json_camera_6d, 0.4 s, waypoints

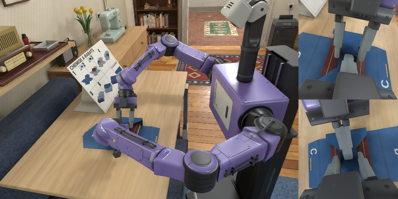R -108 112 985, -3 100 -3, -99 -2 16, 45. L -112 129 970, 17 9 98, 99 2 -17, 0. Base. Camera 685, -7 -84 -54
{"right": {"position": [-0.108, 0.112, 0.985], "rotation": [-0.162, -0.038, -0.986, -0.987, -0.019, 0.162], "gripper": 0.045}, "left": {"position": [-0.112, 0.129, 0.970], "rotation": [0.036, -0.996, 0.084, 0.986, 0.022, -0.168], "gripper": 0.000}, "base": [0.000, 0.000, 0.000]}

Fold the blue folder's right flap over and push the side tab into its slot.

{"right": {"position": [-0.109, 0.106, 0.976], "rotation": [-0.161, -0.038, -0.986, -0.987, -0.021, 0.162], "gripper": 0.043}, "left": {"position": [-0.112, 0.129, 0.970], "rotation": [0.036, -0.996, 0.084, 0.986, 0.021, -0.168], "gripper": 0.004}, "base": [0.000, 0.000, 0.001]}
